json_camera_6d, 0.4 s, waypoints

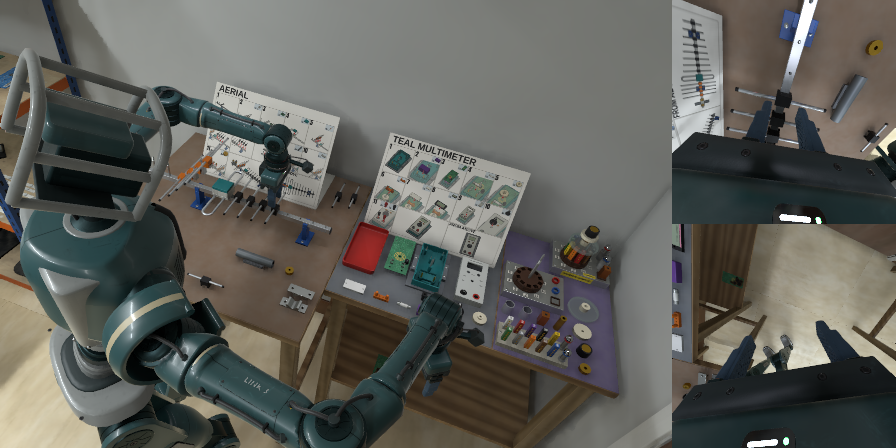R 174 301 976, -4 69 72, 23 71 -66, 85. L -177 -74 1360, -13 69 71, -30 65 -69, 34. Base. Camera 1056, 11 -70 -71
{"right": {"position": [0.174, 0.301, 0.976], "rotation": [0.973, -0.140, 0.185, 0.229, 0.712, -0.664], "gripper": 0.085}, "left": {"position": [-0.177, -0.074, 1.360], "rotation": [0.945, 0.304, -0.121, -0.299, 0.654, -0.695], "gripper": 0.034}, "base": [0.000, 0.000, 0.000]}

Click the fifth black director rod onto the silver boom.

{"right": {"position": [0.225, 0.332, 1.037], "rotation": [0.937, -0.345, -0.047, 0.228, 0.711, -0.665], "gripper": 0.030}, "left": {"position": [-0.196, -0.168, 1.232], "rotation": [0.983, -0.024, 0.184, 0.146, 0.715, -0.684], "gripper": 0.036}, "base": [0.000, 0.000, 0.000]}
